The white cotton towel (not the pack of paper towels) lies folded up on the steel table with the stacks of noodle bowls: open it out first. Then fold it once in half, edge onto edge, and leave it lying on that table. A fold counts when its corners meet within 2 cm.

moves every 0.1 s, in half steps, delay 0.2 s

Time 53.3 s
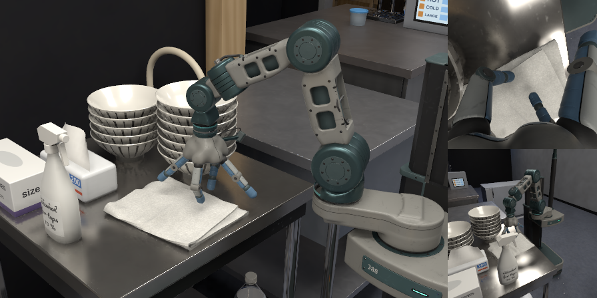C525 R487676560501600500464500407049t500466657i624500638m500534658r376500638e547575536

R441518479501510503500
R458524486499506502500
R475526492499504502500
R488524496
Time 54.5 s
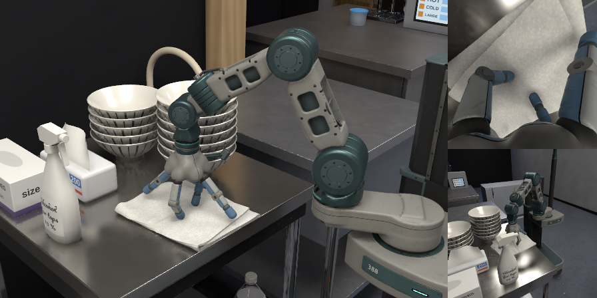C525 R479683553500600500453500412050t500466657i624500638m500534657r376500638e536579534

R509466504t500510500m500490500
R509472509501498498500t500510497i499500501m500485495r501500501
R522480518501492498500t500520491i496500504m500469485r504500504
R544486529500486500500t500503501i500500499m500497501r500500499
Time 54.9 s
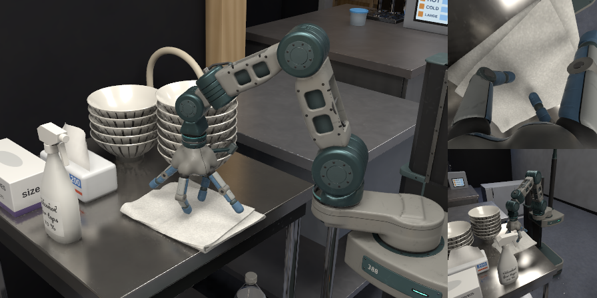C525 R483679553499600500453500412047t500467657i624500638m500533658r376500638e541576533

R564490541500480500500t500502501i500500499m500497500r500500499e552486521
R577494547500478500500t500508497i498500502m500489495r502500502
R564498541498482499500t500500501i501500499m500501501r499500499
R533498519t500505498i496500504m500492497r504500504
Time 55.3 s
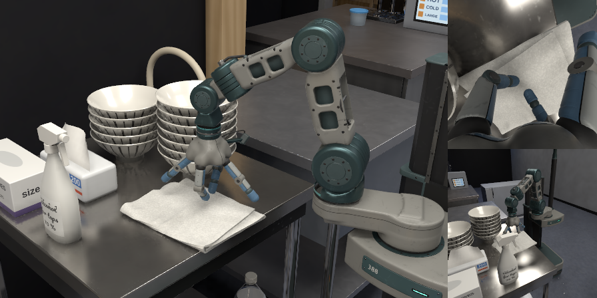C525 R493676560500600500463500407019t500479655i623500639m500517654r377500639e549574535

R507500504501498498500t500491505i502500498m500514508r498500498
Rm500512506r498500498
hold
Rt500496501m500508502
